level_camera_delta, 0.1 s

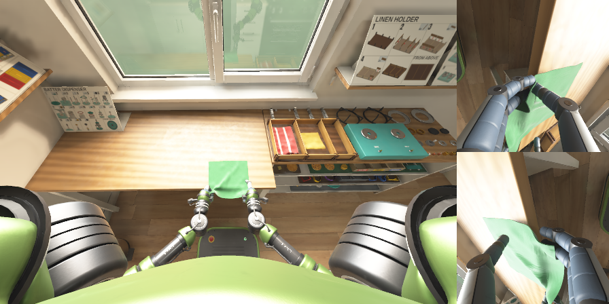R 100 844 271, -11 81 57, -11 56 -82, 52, tips 0 -50 151, 12 20 146, -12 20 146. L -103 844 266, 12 80 59, -10 -58 81, 0, tips 0 3 145, 12 -5 147, -12 -5 146. Base. Head 0 58. Camera 1646, 0 85 53, 100 0 0

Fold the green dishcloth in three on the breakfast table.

R500500500500500500470t500533497i500499500m500500500 L500500500t500470479i500525485m500524486 B500500500
